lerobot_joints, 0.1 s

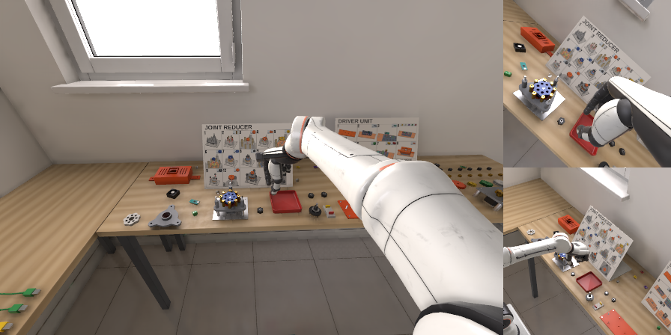R joints 0 -12 113 -1 49 -31, 564 55 146, 1 3 -100, 98 20 2, 16, tips 21 40 176, 22 92 178, 8 62 105, -14 57 94, -30 55 85. Torso joints 280. Base. Camera 29 152 586, 83 -4 -56, -5 -100 0
{"j1.pos": 0.0, "j2.pos": -12.1, "j3.pos": 113.1, "j4.pos": -0.7, "j5.pos": 49.5, "j6.pos": -30.6, "grip.pos": 11, "thumb_x.pos": 21.4, "thumb_y.pos": 39.8, "thumb_z.pos": 176.4, "index_x.pos": 22.0, "index_y.pos": 91.7, "index_z.pos": 177.9, "middle_x.pos": 8.5, "middle_y.pos": 61.6, "middle_z.pos": 105.0, "ring_x.pos": -13.9, "ring_y.pos": 56.7, "ring_z.pos": 93.6, "little_x.pos": -30.2, "little_y.pos": 55.2, "little_z.pos": 84.8, "t1.pos": 280.0, "forward.pos": 0.0, "left.pos": 0.0, "turn_left.pos": 0.0}

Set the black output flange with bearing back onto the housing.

{"j1.pos": 6.0, "j2.pos": -13.0, "j3.pos": 113.6, "j4.pos": -0.8, "j5.pos": 50.9, "j6.pos": -33.3, "grip.pos": 0, "thumb_x.pos": 23.4, "thumb_y.pos": 61.8, "thumb_z.pos": 170.4, "index_x.pos": 25.0, "index_y.pos": 68.7, "index_z.pos": 170.9, "middle_x.pos": 8.5, "middle_y.pos": 61.6, "middle_z.pos": 101.0, "ring_x.pos": -13.9, "ring_y.pos": 57.7, "ring_z.pos": 89.6, "little_x.pos": -29.2, "little_y.pos": 56.2, "little_z.pos": 81.8, "t1.pos": 280.0, "forward.pos": 0.1, "left.pos": 0.0, "turn_left.pos": 0.0}
